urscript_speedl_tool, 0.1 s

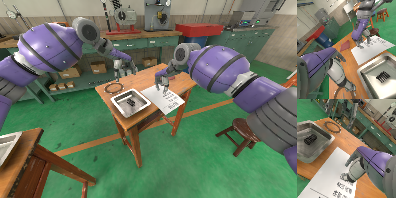R 68 314 424, 4 100 -6, -61 7 79, 15, tips 15 26 124, 15 68 125, 6 44 75, -10 40 67. L -110 242 445, 1 100 1, -77 1 -64, 57, tips 15 2 124, 15 -96 125, 6 -44 74, -10 -40 66. Head 25 42. Camera 1099, 0 66 75, 100 0 0

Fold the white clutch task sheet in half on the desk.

speedl(in_tool([-0.003, -0.004, 0.005, 0.00, 0.00, 0.00]), a=5) # right
rq_move(212) # right
set_thumb([0.000, 0.000, 0.000]) # right
set_index([0.000, 0.000, 0.000]) # right
set_middle([0.000, 0.000, 0.000]) # right
set_ring([0.000, 0.000, 0.000]) # right
speedl(in_tool([0.000, 0.000, 0.000, 0.00, 0.00, 0.00]), a=5) # left
rq_move(105) # left
set_thumb([0.000, 0.000, 0.000]) # left
set_index([0.000, 0.000, 0.000]) # left
set_middle([0.000, 0.000, 0.000]) # left
set_ring([0.000, 0.000, 0.000]) # left
set_head([0.00, 0.00])
